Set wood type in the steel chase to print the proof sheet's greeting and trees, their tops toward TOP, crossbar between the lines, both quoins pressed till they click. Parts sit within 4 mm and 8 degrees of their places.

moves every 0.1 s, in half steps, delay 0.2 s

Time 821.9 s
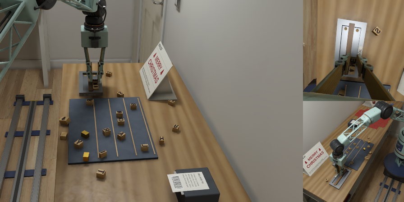C530 R447689625501600500599499517024e416564518

R502506501
hold
hold
hold
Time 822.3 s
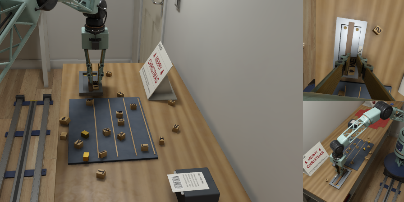C530 R447691625500600500599500517024e416564519

R500500500500500500515
R500498500500500500508
R500496500
R500494500
R500492500
R501490498
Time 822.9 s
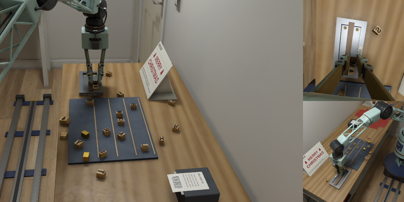C530 R447691625500600500599500517024e416564519

R508484494500506500500
R520482482500514500512
R544484461500528500500
R569490437500544500500
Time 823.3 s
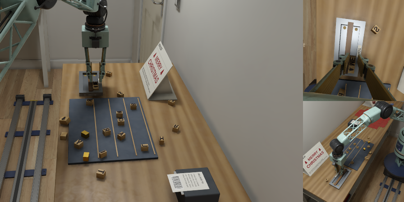C530 R448688624500600500599500514033e417563518

R590496418499558502500
R598498412499564502500
R601498407499566502500
R601498407500568500500
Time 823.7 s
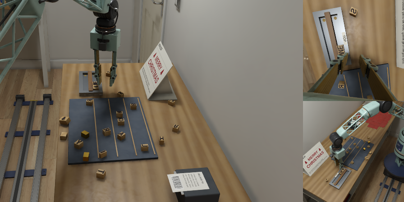C530 R463686611500600500598500480045e423555511

R601498407498568499500
R602500410497566500500
R602500410496566499500
R603500408496566499500
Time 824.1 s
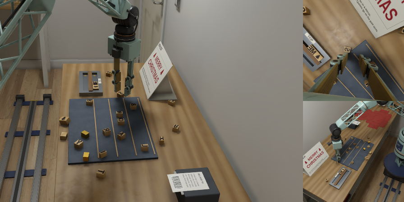C530 R482686594500600502581501441045e435547499

R600498409496566499500
R603500408498566499500
R601500407498566499500
R601500407498566499500
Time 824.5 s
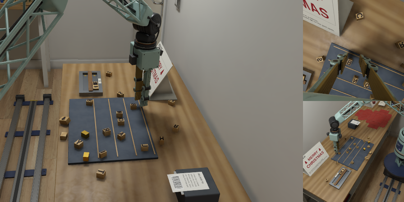C530 R506686573499600501538501408045e447544489

R600500409496566499500
R599500410497566497500
R590502418497560497500
R578506429498550499500
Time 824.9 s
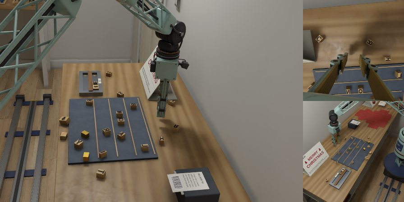C530 R527686554499600501490501400045e459542478

R553510453498534499500
R529510474497518497500
R509506492
hold
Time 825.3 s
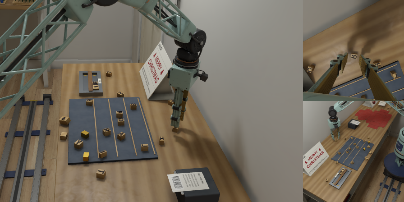C530 R542688541498600501459500409045e469543471

R499500502
hold
hold
hold
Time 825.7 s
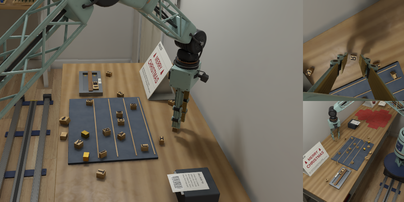C530 R542688541500600500458500409045e469543471

hold
hold
R498500499
hold
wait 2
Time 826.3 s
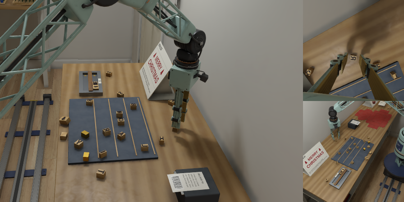C530 R542688541500600500458500409045e469543471

R500512500500500500492
R500522500
R500528500
R500520500
R502512501
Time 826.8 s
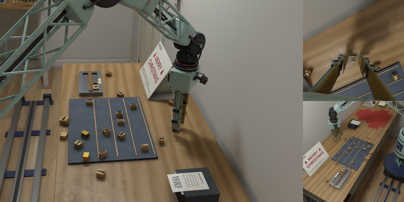C530 R542691541500600500458499409037e469544471

R500506500500500500481
R500502500
R500502500
hold
